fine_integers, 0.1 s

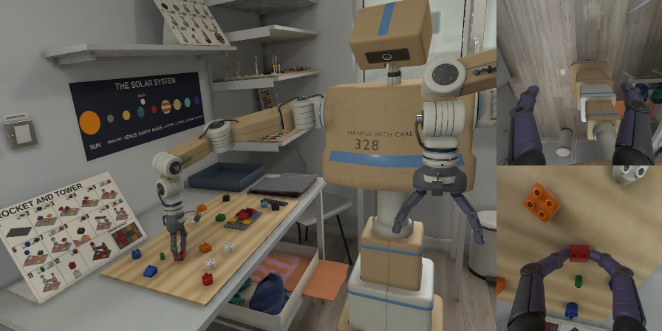R 369 -613 32, 1 0 -100, 94 35 0, 26, tips 0 -22 146, 0 21 146. L 391 120 234, 0 0 -100, 0 -100 0, 126, tips 0 75 146, 0 -74 147. Base. Camera 1113 109 591, -83 -48 -27, -47 87 -10
36888,-61252,3202,17919,25734,9,2634,0,-2211,14577,0,2083,14613,39087,12007,23358,-31399,1,33,12610,0,7457,14601,0,-7408,14653,0,0,0

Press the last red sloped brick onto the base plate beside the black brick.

36617,-61157,3791,17919,25739,11,1147,0,-1193,14208,0,573,14110,39099,12004,23352,-31399,0,45,12610,0,7458,14601,0,-7408,14653,-1,0,0
